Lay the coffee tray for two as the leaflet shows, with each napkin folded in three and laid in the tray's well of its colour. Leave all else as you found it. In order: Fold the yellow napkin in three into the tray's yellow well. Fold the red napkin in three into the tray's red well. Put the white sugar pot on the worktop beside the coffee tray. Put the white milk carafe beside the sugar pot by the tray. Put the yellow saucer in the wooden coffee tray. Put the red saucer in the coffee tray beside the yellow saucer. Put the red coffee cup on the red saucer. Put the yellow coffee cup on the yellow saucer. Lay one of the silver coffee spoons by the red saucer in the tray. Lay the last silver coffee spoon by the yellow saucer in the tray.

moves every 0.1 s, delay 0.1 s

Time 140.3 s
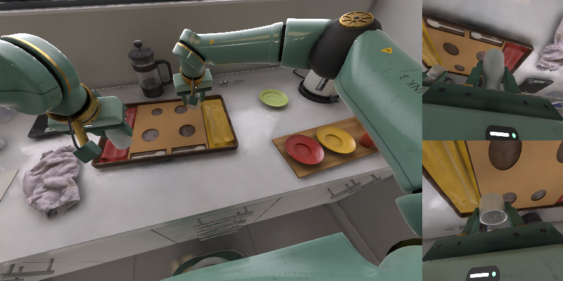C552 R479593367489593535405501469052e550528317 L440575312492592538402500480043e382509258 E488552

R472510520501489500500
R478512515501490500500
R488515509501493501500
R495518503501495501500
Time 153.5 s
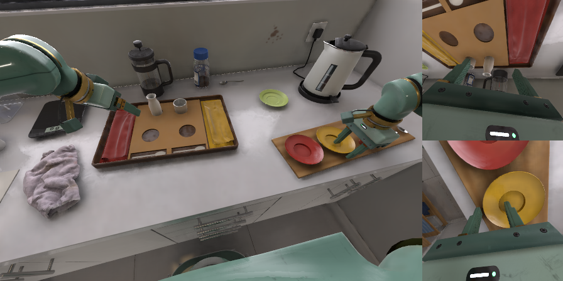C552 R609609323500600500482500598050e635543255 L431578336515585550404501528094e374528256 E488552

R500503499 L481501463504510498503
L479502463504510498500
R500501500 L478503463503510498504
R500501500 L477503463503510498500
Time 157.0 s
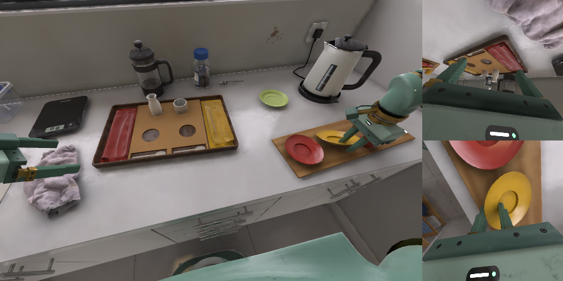C552 R609605324500600502482498598025e635543255 L408582300539576552420500559109e363538204 E488552

R501510498497500500500
R501510498
R501511499
R501512499497500499508
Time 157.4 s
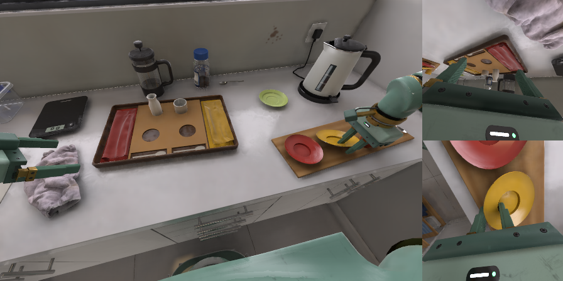C552 R609606323500600502482498598028e635543255 L408582300539576552420500559109e363538204 E488552

R501513500496500499514
R500510500497500500497
R499504500498500500488
R500502498499500500493
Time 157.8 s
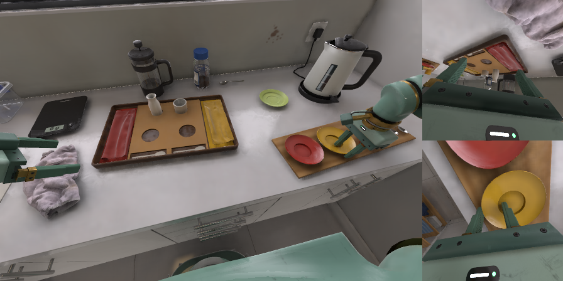C552 R609610323500600500482500598035e635543255 L408582299539576552420500559109e362538204 E488552

R500503498
R500504499500500500492
hold
hold
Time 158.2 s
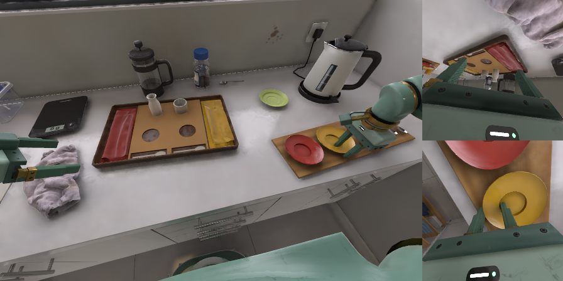C552 R609610323500600500482500598035e635542256 L408582300539576552420500559109e363538204 E488552

hold
R500502498499499500504
hold
hold
R500502498499500500515
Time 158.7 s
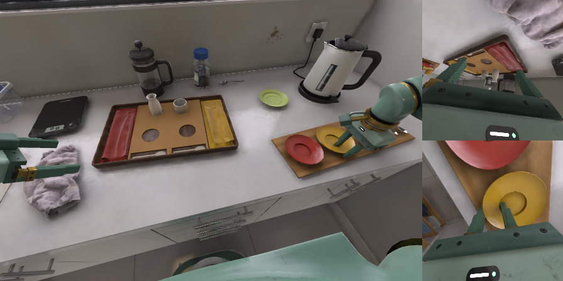C552 R609610323500600501481499598035e635543255 L408582300539576552420500559109e363538204 E488552

R500502498499500500503
R500500500499500500495
hold
R501499501
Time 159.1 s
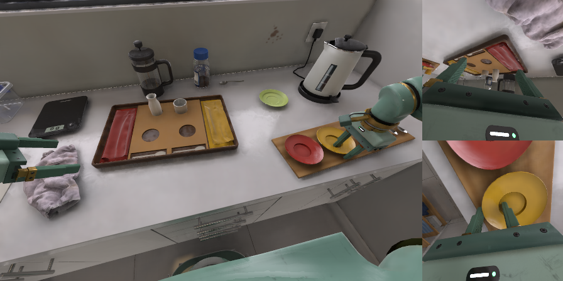C552 R609611323500600500482500598045e635542256 L408582300539576552420500559109e363538204 E488552

hold
R500496500
R499490499
R500481499500500500493
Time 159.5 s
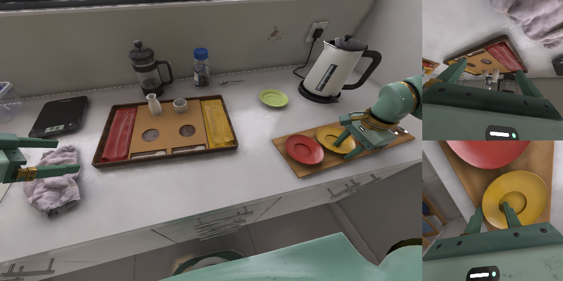C552 R609610323500600499482501598045e635542256 L408582300539576552420500559109e362538204 E488552

R500472500
R500466500500500500481e500502499
R500464500
R500468500500500500495
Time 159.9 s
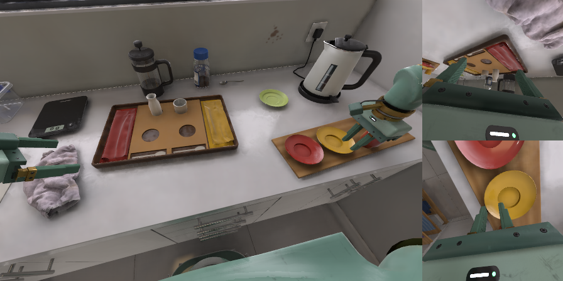C552 R609599323500600500481500598026e635542255 L408581299539576552420500559109e363538204 E488552

R500476499
R500487499
R500495500
hold
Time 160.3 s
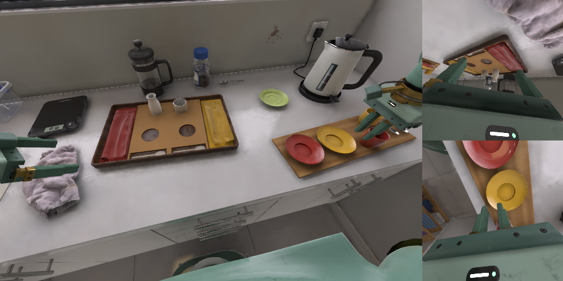C552 R609588322500600500482500598021e635541255 L408581299539576552420500559109e363538204 E488552

hold
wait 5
L500500500
L499500501 B499500500
L499500502 B497500500
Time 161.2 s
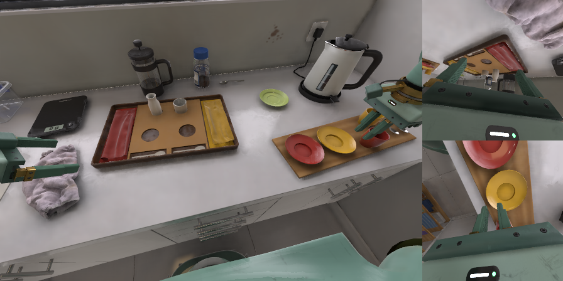C552 R609588322500600500481500598021e635541255 L408581299539576552420500559109e363538204 E488552

L499500503 B495500500
R500500499 L498499504 B494499499
L497499506 B493499499
L497500508 B492499499
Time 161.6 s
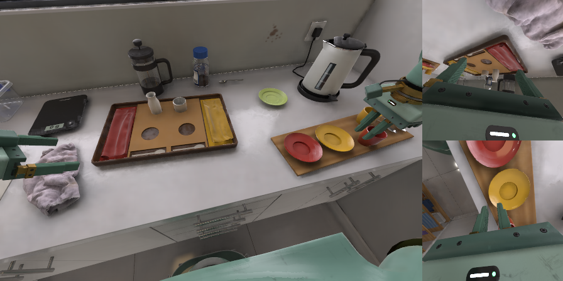C552 R609588322500600500481500598021e635541256 L407581301539576552420500560109e362538205 E488552

L496500508 B490499499
L496499508500499500500 B489499499
L496499509 B488499499
L495500511 B487498499
